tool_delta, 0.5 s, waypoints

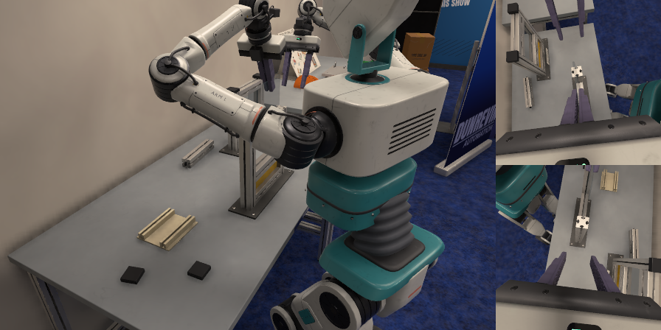R 161 360 1238, -17 93 -32, -88 0 47, 60. L 64 314 1056, 19 91 36, 88 0 -47, 4. Base. Camera 682, -1 49 87, 100 1 0

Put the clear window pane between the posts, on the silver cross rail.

R500500500 L462500585501499500496
